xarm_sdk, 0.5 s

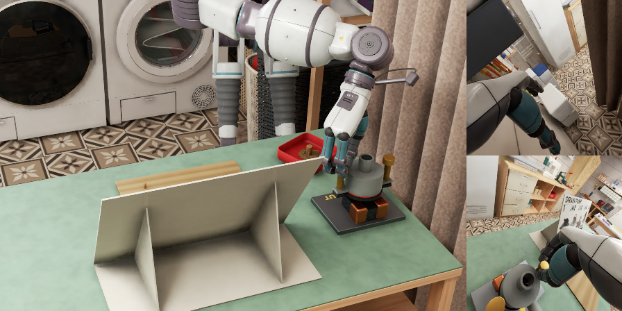R 880 47 140, 0 1 -100, 70 -71 -1, 16, tips 22 40 153, 33 77 154, 8 77 154. L 572 776 199, 0 0 -100, -100 0 0, 119, tips 21 13 152, 30 -130 154, 6 -130 154. Camera 2231 -368 1035, -84 11 -53, 12 99 2
right.set_servo_cartesian([879.7, 47.0, 139.8, -179.5, -0.6, 44.5])
right.set_gripper_position(117)
right.move_thumb(21.7, 39.9, 152.8)
right.move_index(33.4, 76.6, 154.1)
right.move_middle(8.3, 76.6, 154.1)
left.set_servo_cartesian([572.1, 776.0, 198.8, 180.0, 0.1, -90.0])
left.set_gripper_position(850)
left.move_thumb(21.4, 13.5, 151.9)
left.move_index(30.0, -129.6, 153.6)
left.move_middle(5.8, -130.1, 154.5)

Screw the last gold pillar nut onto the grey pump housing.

right.set_servo_cartesian([879.0, 45.8, 144.6, -180.0, 0.1, 69.0])
right.set_gripper_position(138)
right.move_thumb(21.4, 37.8, 153.1)
right.move_index(33.9, 78.6, 154.2)
right.move_middle(8.3, 77.7, 154.1)
left.set_servo_cartesian([572.1, 775.5, 198.6, 180.0, 0.0, -90.0])
